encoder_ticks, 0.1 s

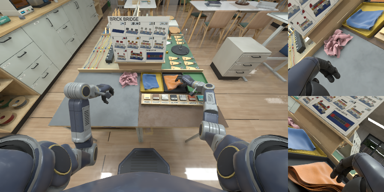R joints 34 41 -18 41 86 -56 -89, 673 -291 41, 46 32 -82, 67 48 57, 29, tips 15 25 125, 24 69 125, 6 69 125, -10 41 65, -21 39 59. L joints 38 19 -32 119 20 -98 -7, 449 220 143, 0 0 -100, -98 20 0, 50, tips 15 -14 125, 24 -79 125, 6 -80 125, -10 -40 66, -21 -39 60. Torso joints 533. Base. Head 0 54. Camera 106 0 644, 58 0 -81, 0 -100 0
2434,2516,1839,2520,3023,1410,1041,29,15,25,125,24,69,125,6,69,125,-10,41,65,-21,39,59,2483,2269,1687,3405,2273,932,1973,50,15,-14,125,24,-79,125,6,-80,125,-10,-40,66,-21,-39,60,533,0,0,2048,2049,2667

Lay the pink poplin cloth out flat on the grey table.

2444,2514,1822,2544,2990,1408,1086,29,15,25,125,24,68,126,6,69,125,-10,40,66,-21,39,59,2483,2269,1687,3406,2273,932,1973,51,15,-14,125,24,-79,125,6,-80,125,-10,-40,66,-21,-39,59,533,0,0,2048,2049,2667
